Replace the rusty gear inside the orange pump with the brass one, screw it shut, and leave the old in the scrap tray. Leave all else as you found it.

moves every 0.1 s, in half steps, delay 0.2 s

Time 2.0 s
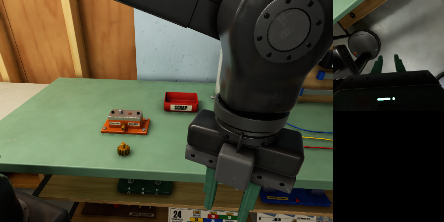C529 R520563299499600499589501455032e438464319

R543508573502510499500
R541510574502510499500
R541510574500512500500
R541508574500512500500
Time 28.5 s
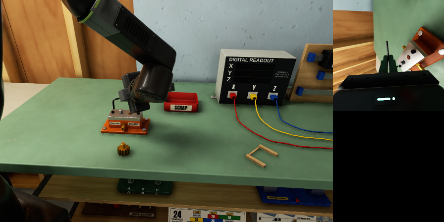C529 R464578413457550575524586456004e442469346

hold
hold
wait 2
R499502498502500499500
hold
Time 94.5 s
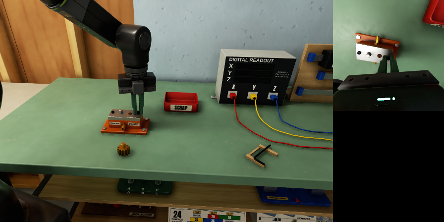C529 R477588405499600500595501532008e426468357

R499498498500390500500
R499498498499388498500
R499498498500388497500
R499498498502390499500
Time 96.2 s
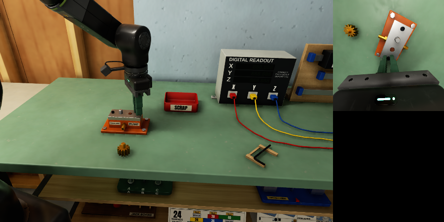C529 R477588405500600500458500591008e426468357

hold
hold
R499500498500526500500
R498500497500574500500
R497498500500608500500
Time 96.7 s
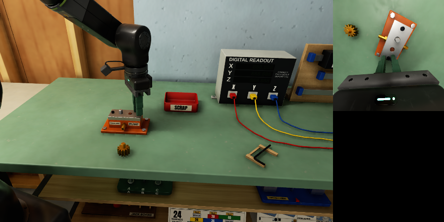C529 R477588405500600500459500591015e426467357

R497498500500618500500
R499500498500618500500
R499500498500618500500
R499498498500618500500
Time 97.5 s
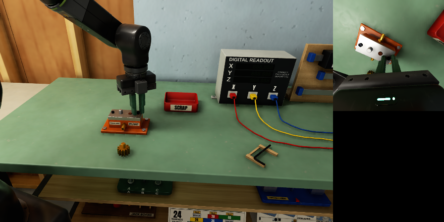C529 R476588405500600500592500539015e426467357

R500498500500618500500
R499498498500618500500
R499500498500618500500
R499498498500592500500
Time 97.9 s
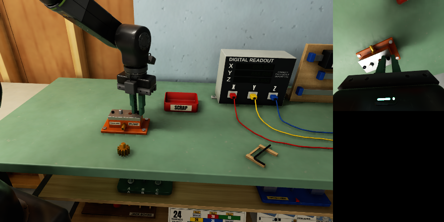C529 R476588405500600501588501452015e426467357

R500498500500544500500
hold
R497500500
hold
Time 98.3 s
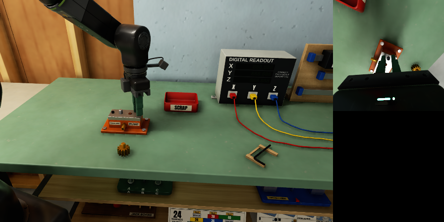C529 R476588405500600501541500409015e426467357

hold
hold
R499498498500500500497
hold
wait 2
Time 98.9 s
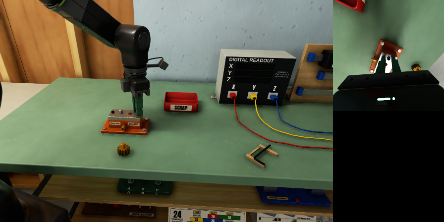C529 R476588405500600501541500409015e426467357

R499500498500500500497
hold
R499500498500500500497
hold
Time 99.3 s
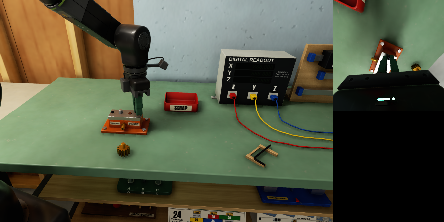C529 R476588405500600500541500409009e426467357

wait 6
R499498498500474500500
R499498498500430500500
R499498498502400499500
R499498498500392500500
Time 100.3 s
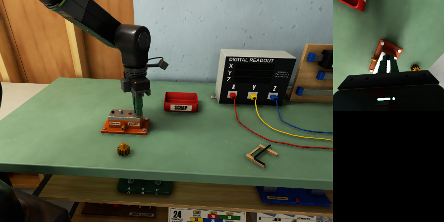C529 R476588405500600500548500412008e426467357

R499498498500390500500
R499498498500390500500
R499498498499390498500
R499498498499390498500
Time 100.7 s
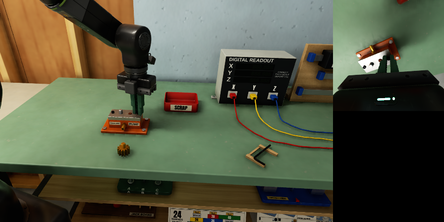C529 R476588405499600501596501473008e426467357

R499498498500390500500
R499498498500390500500
R499498498502390499500
R499498498502390499500
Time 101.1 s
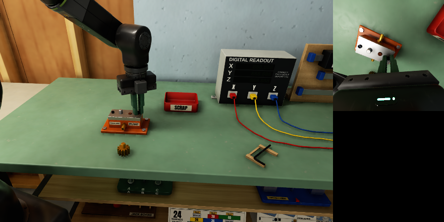C529 R477588405499600500585501553008e426468357

R499498498500390500500
R499498498499390498500
R499498498500390497500
R499498498502414499500
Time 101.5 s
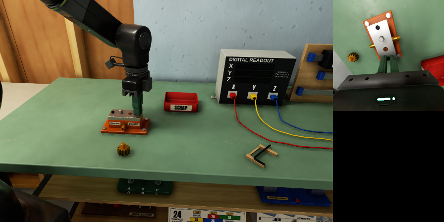C529 R477588405500600500517500598008e426468357

R499498498500458500500
hold
hold
R499496498500500500500
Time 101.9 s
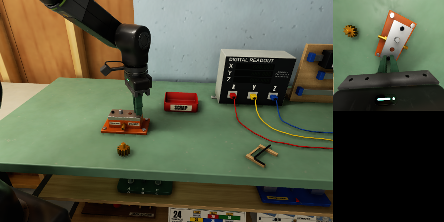C529 R477588405501600500459500591008e426467357

hold
R499494498
hold
hold
R499498498500500500507
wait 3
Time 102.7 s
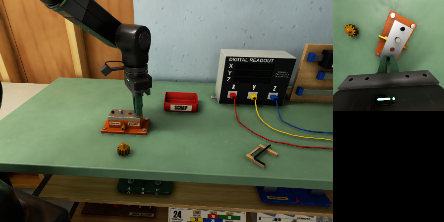C529 R477588405500600500458500591008e426467357

hold
hold
R499500498500522500500
R498500497500570500500
R497500500500606500500
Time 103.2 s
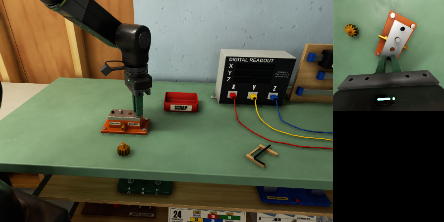C529 R477588405500600500460500592015e426467357

R497498500500616500500
R499498498500618500500
R499498498500618500500
R499500498500618500500
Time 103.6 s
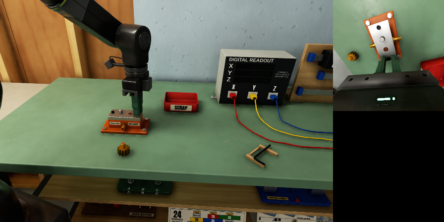C529 R476588405500600500535500594015e426468357

R499500498500618500500
R499498498500618500500
R499498498501618502500
R500498500503618500500
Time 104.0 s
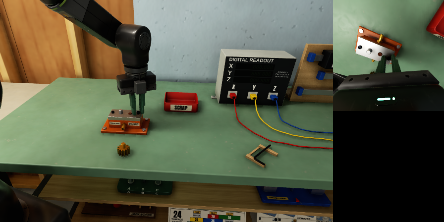C529 R476588405500600500595500531015e426467357

R502500499500618500500
R499500498500618500500
R499500498500618500500
R497498500500596500500
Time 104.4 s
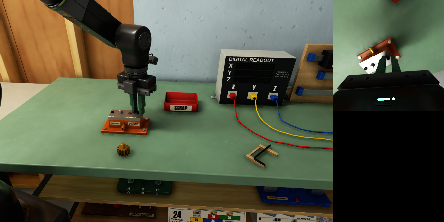C529 R476588405500600501583501445015e426467357

R498498501500548500500
R500498500
hold
R499498498500500500500
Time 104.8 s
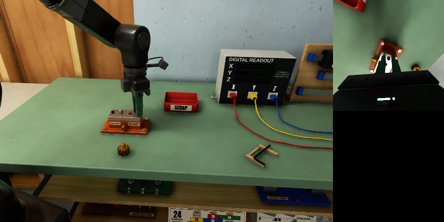C529 R476588405500600501542501409015e426467357

hold
hold
R499500498500500500497
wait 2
R499498498500500500497
hold
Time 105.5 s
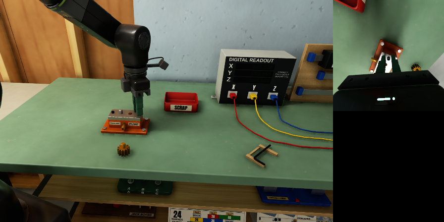C529 R476588405500600500542500409013e426467357

R499498498502500499497
hold
hold
hold
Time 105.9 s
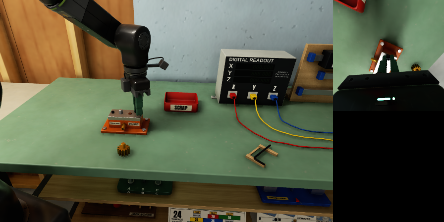C529 R476588405500600501542501409009e426467357

hold
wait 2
R499498498500478500500
R499498498500436500500
R497498500500402500500
